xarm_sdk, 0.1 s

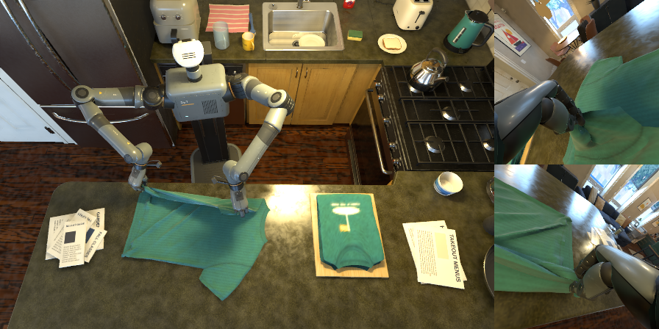R 424 -337 70, -1 0 -100, 77 -64 -1, 0, tips 16 37 124, 24 52 124, 6 50 126, -14 43 56. L 637 119 144, 4 1 -100, -99 -14 -4, 0, tips 12 -49 119, 23 -35 118, 6 -64 127, -13 -48 119. Base. Camera 1079 116 1459, -45 5 -89, 14 99 -1
right.set_servo_cartesian([423.9, -337.4, 70.4, -179.7, 0.2, 50.6])
right.set_gripper_position(0)
right.move_thumb(15.7, 37.3, 123.7)
right.move_index(23.9, 51.6, 124.2)
right.move_middle(5.6, 49.7, 125.6)
right.move_ring(-13.6, 43.0, 56.2)
left.set_servo_cartesian([637.2, 119.4, 144.5, -177.5, 0.1, -81.9])
left.set_gripper_position(0)
left.move_thumb(11.7, -48.8, 119.4)
left.move_index(22.5, -35.0, 118.1)
left.move_middle(5.6, -63.8, 127.0)
left.move_ring(-12.7, -48.2, 118.5)
base.move(0.0, 0.0, 0.0)

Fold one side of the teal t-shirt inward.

right.set_servo_cartesian([431.8, -338.7, 63.9, -179.7, 0.2, 51.5])
right.move_thumb(22.5, 77.8, 101.2)
right.move_index(22.0, 32.3, 114.6)
right.move_middle(5.6, 27.8, 111.5)
right.move_ring(-13.4, 42.4, 56.4)
left.set_servo_cartesian([659.7, 111.9, 120.2, -178.6, 0.2, -83.4])
left.move_thumb(21.5, -76.9, 102.3)
left.move_index(21.7, -25.2, 111.9)
left.move_middle(5.6, -44.8, 118.3)
left.move_ring(-13.0, -48.0, 118.4)
base.move(0.1, 0.0, 0.0)
